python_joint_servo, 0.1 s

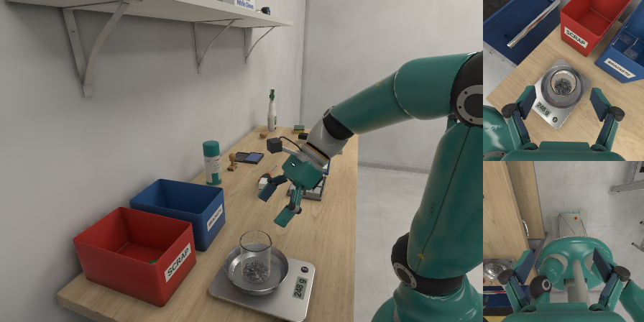R joints -52 31 67 -12 98 52, 364 72 302, 0 0 -100, 0 -100 0, 96. L joints 41 -32 137 -60 70 -70, 73 491 192, -39 51 -77, 80 61 0, 90. Torso joints 536. Camera -405 353 522, 85 36 -39, 37 -93 -3
right.servo_j([-0.901, 0.537, 1.172, -0.216, 1.709, 0.902])
right.gripper.move(0.096)
left.servo_j([0.721, -0.559, 2.392, -1.040, 1.230, -1.223])
left.gripper.move(0.090)
torso.move(0.536)

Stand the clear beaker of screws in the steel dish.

left.servo_j([0.712, -0.567, 2.368, -1.033, 1.256, -1.246])
